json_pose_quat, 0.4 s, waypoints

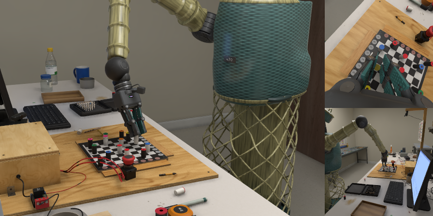R 792 9 73, 6 49 -87, 99 -13 0, 16. Camera 1755 967 562, -72 -63 -29, -66 75 1
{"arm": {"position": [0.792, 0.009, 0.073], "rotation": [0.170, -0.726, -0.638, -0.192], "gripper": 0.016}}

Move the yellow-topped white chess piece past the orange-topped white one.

{"arm": {"position": [0.792, 0.009, 0.060], "rotation": [0.168, -0.730, -0.634, -0.193], "gripper": 0.026}}
